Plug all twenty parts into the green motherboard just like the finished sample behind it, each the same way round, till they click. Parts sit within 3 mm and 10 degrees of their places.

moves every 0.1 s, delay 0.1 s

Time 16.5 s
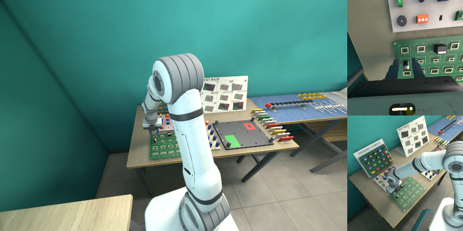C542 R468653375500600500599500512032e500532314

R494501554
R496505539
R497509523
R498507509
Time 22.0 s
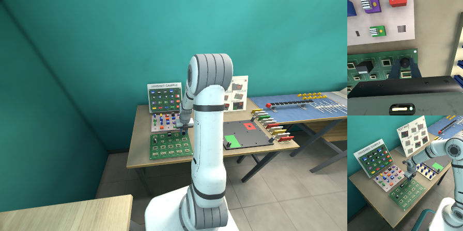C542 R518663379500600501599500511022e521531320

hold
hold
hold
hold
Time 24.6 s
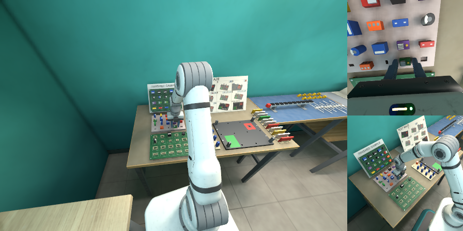C542 R503664397500600500599500511036e514540331

hold
R500500500500500500464
hold
hold
hold
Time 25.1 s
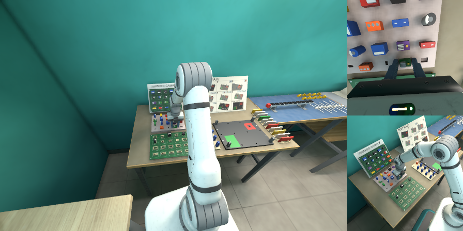C542 R503664397500600500599500511028e514540331

hold
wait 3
R500494500
R500488500
R500481499
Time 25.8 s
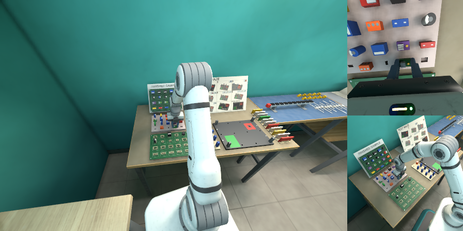C542 R503662397500600500599500511027e514539330

R500477497
R498475485
R495478470
R491486452
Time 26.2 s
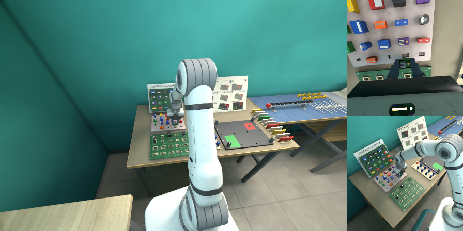C542 R503653393500600500599500511027e515533321

R489495440
R489503435
R489509436
R491515446
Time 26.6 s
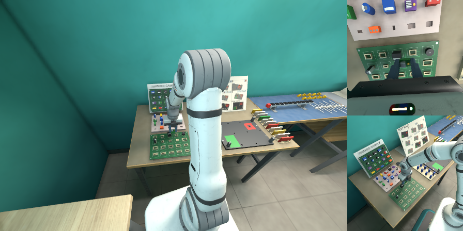C542 R498652368500600501599500511027e514525305

R493517460
R496512478
hold
hold
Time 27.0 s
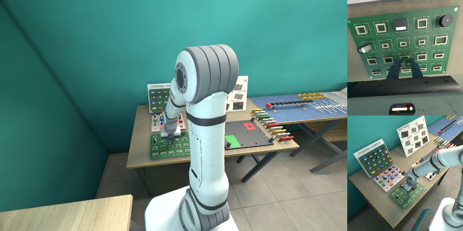C542 R495658354500600500599500511027e513524302

hold
R500507500
R500513500
R501515501
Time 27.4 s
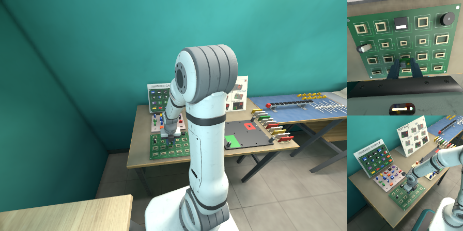C542 R495659354500600500599500511027e512525305

R502512501
R501509499
R500512498
R499509499
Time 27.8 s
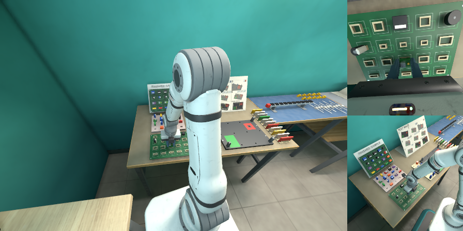C542 R495663354499600501599500511027e512526307

R498510500
R499511501
R500511501
R500505500
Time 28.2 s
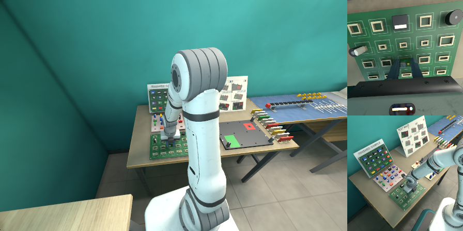C542 R495663355500600500599500511027e511526308

R500499500
R500498500
R500497500
hold
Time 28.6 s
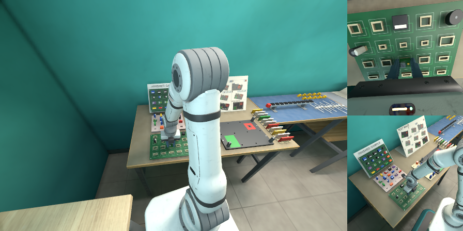C542 R495663354500600500599500511027e512526306

hold
R500497500500500500510
R500497500500500500507
hold
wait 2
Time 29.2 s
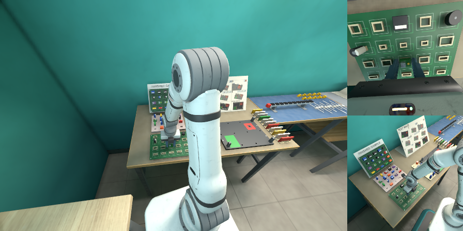C542 R495662354500600500599500511034e512526306

hold
hold
hold
R500495500
R500489500
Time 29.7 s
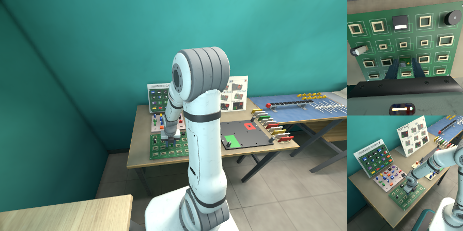C542 R495662354500600500599500511034e512525305

R500480500
R499476501500498500490
R496483510500488500500
R491493521500476500500
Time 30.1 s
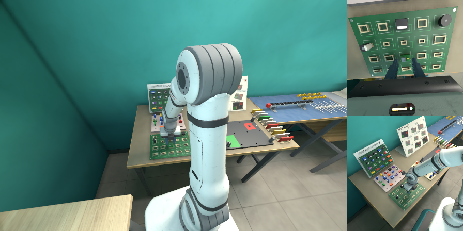C542 R495653356500600501598500518034e514523300

R485500534499463500500
R481500542500453500500
R480500546500448500500
R480500546501447500500
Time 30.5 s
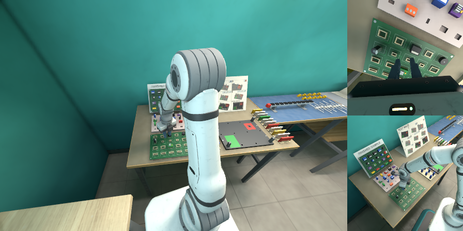C542 R488653372500600499569500572024e509528311

R480500546501447500500
R481501544501449500500
R484505537500457500500
R488509528500468500500
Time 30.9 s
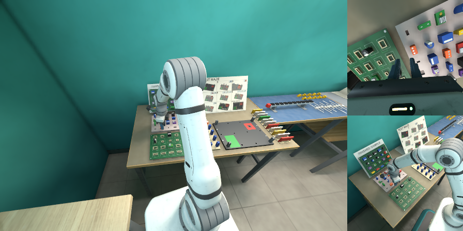C542 R480654390501600499505501600024e504536323

R493507515501482501500
R498502505
hold
R500499500500500500500
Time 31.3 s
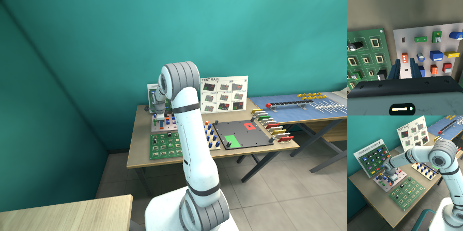C542 R479656394500600500489500599024e503538326

R500500500
hold
hold
R500500500
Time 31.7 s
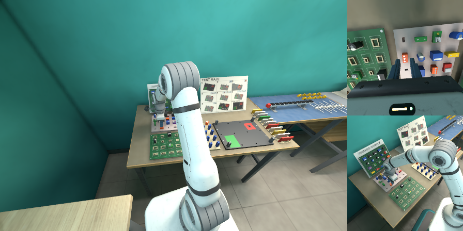C542 R479656394500600500489500599024e503538326

R500505500
R500513500
R500518500
R500518500
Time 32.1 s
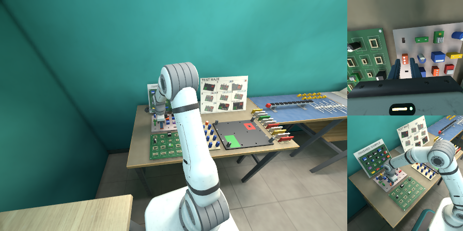C542 R479660394500600500489500599024e502540328

R500513499
hold
hold
R500499500500500500476
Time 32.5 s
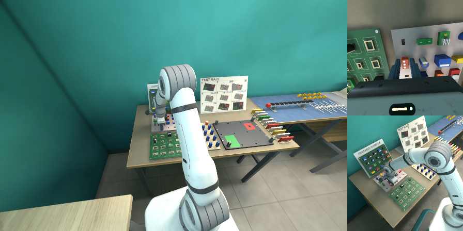C542 R479664394500600500489500599024e502541330

hold
hold
R500500500
hold
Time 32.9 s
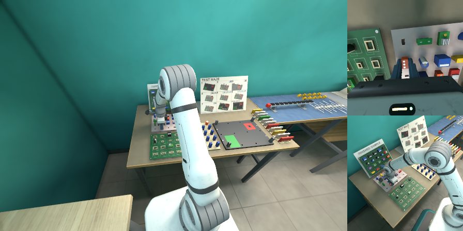C542 R479663394500600500489500599015e502542330

hold
R500495500
R500488500
R500481500
R501476499500502500500
R506475494500512500500
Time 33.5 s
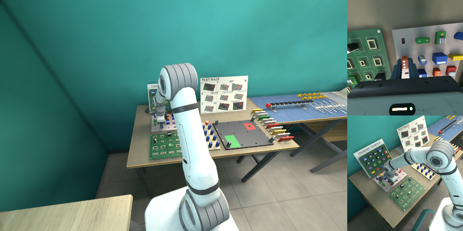C542 R479658394500600500489500599015e503539326

R512477487500524500500
R519486479500538500500
R523495474499548500500
R525500472499552500500
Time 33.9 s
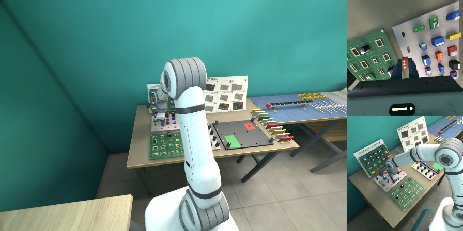C542 R484650388500600500530500595015e508532318

R526500472499553500500
R526500472500554499500
R526500472500554499500
R526500472499553500500
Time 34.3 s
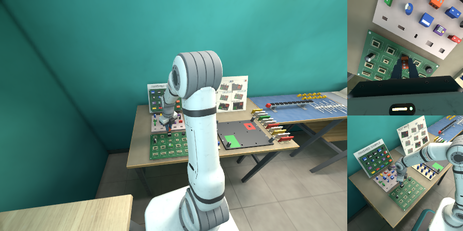C542 R495651376500600501588500547015e513527310

R526499472499553500500
R525499472500554500500
R525500472500554500500
R526500472500553500500
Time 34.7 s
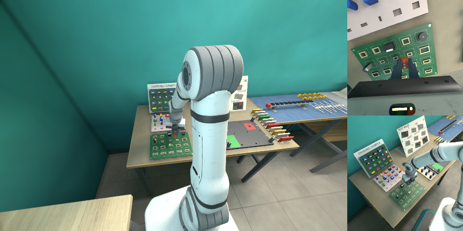C542 R505650364500600500596500471015e519523301

R526501472499553500500
R525504471499553500500
R524508473500552500500
R521514477500544499500
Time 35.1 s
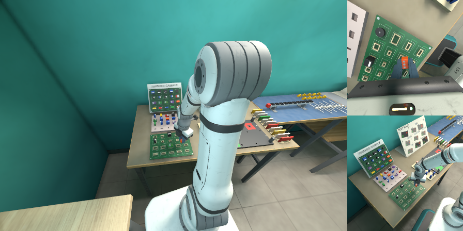C542 R516652352499600500549500413015e523521293

R516516483500533499500
R509512491499518499500
R503504497500507500500
R500500499500501500500
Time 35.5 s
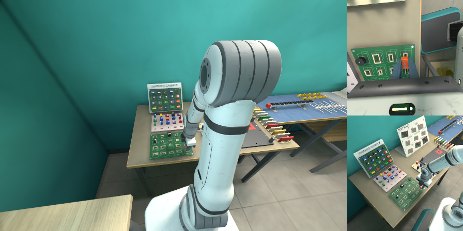C542 R522657346500600500511500401015e524521294

hold
R500501501
R500507501
R499513500
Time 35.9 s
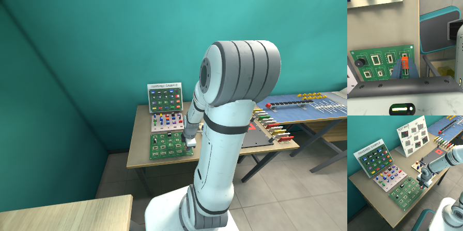C542 R522657346500600500510500401015e523521296

R500514499
R501511499
R500509499
R498508499
